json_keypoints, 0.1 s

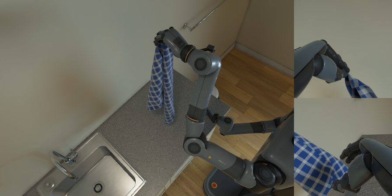R 548 31 1076, 70 70 -13, 71 -71 0, 56, tips 17 11 123, 27 83 125, 6 83 125, -16 83 121. L 685 129 1681, 79 -1 -61, -61 0 -79, 0, tips 13 -43 123, 23 -47 124, 6 -49 125, -13 -47 121. Camera 250 567 2276, 42 -30 -86, -71 -70 -11
{"right": {"points": [464.3, -53.1, 1091.3, 521.4, 58.0, 1076.2, 575.0, 4.7, 1076.0], "thumb": [17.1, 10.8, 123.4], "index": [26.8, 82.9, 124.7], "middle": [5.6, 83.1, 124.6], "ring": [-15.8, 83.2, 121.2]}, "left": {"points": [590.5, 129.9, 1754.3, 679.1, 128.5, 1672.8, 691.4, 128.6, 1688.6], "thumb": [13.4, -42.7, 123.1], "index": [23.5, -47.1, 123.8], "middle": [5.6, -49.3, 125.5], "ring": [-12.6, -47.3, 121.4]}}

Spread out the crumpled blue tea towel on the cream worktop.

{"right": {"points": [464.2, -53.1, 1091.3, 521.4, 57.9, 1076.2, 574.8, 4.7, 1076.1], "thumb": [17.2, 11.3, 123.4], "index": [26.4, 82.6, 124.7], "middle": [5.6, 82.7, 124.7], "ring": [-15.4, 82.9, 121.2]}, "left": {"points": [590.2, 129.8, 1754.6, 678.8, 128.4, 1673.1, 691.1, 128.5, 1688.9], "thumb": [21.6, -75.5, 105.9], "index": [22.0, -28.8, 114.6], "middle": [5.6, -37.3, 118.9], "ring": [-12.1, -47.3, 121.4]}}
